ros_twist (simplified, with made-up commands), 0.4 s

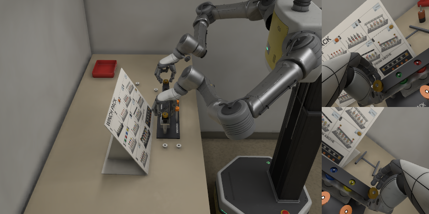R 599 -136 124, 0 0 -100, 100 0 0, 33, tips 15 26 134, 26 76 136, 6 75 135, -11 43 71. L 598 153 123, 0 0 -100, -100 -1 0, 34, tips 14 -25 135, 26 -75 135, 7 -76 135, -11 -43 71. Base. Camera 583 1278 988, 2 -80 -59, -100 -3 0

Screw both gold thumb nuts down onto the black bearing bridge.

right_twist: {linear: {x: -0.001, y: -0.003, z: -0.004}, angular: {x: 0.00, y: 0.00, z: 1.01}}
right_gripper: {position: 0.024}
right_thumb: {thumb_x: 0.003, thumb_y: 0.012, thumb_z: -0.001}
right_index: {index_x: -0.002, index_y: -0.013, index_z: 0.000}
right_middle: {middle_x: 0.003, middle_y: -0.012, middle_z: 0.000}
right_ring: {ring_x: 0.000, ring_y: 0.000, ring_z: 0.000}
left_twist: {linear: {x: -0.001, y: -0.005, z: -0.002}, angular: {x: 0.01, y: 0.00, z: 1.02}}
left_gripper: {position: 0.024}
left_thumb: {thumb_x: 0.002, thumb_y: -0.014, thumb_z: 0.001}
left_index: {index_x: -0.001, index_y: 0.011, index_z: 0.000}
left_middle: {middle_x: 0.000, middle_y: 0.013, middle_z: -0.001}
left_ring: {ring_x: 0.000, ring_y: 0.000, ring_z: 0.000}
cmd_vel: {linear: {x: 0.000, y: 0.000}, angular: {z: 0.001}}
